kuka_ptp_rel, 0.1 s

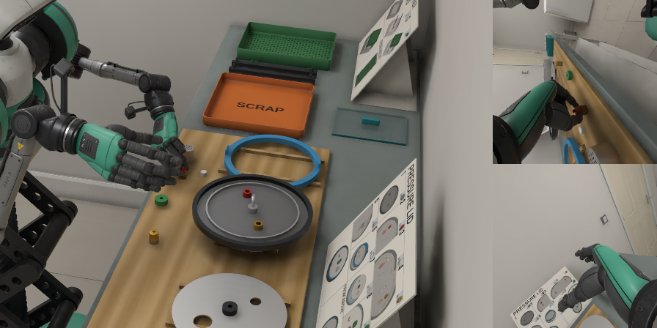R joints 32 45 22 133 33 -80 91, 500 -366 433, 86 42 -28, 48 -85 20, 96, tips 15 -12 123, 21 106 124, 4 106 125, -13 107 122, -28 104 102. L joints -10 53 0 134 74 -53 -83, 404 172 37, 64 -9 -76, 14 99 0, 4, tips 14 -33 125, 16 -60 125, 7 -44 67, -10 -40 59, -21 -40 54. Torso joints 256. Base. Camera 781 -1453 1149, -11 83 -55, 98 17 6

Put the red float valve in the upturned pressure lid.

R: PTP_REL {A1 0.27, A2 0.13, A3 -0.13, A4 -0.07, A5 0.05, A6 -0.10, A7 0.08}
L: PTP_REL {A1 2.39, A2 0.33, A3 -0.27, A4 -0.54, A5 0.94, A6 -1.14, A7 0.73}
L: GRIP(0.0)
SET_torso({t1 -0.8})
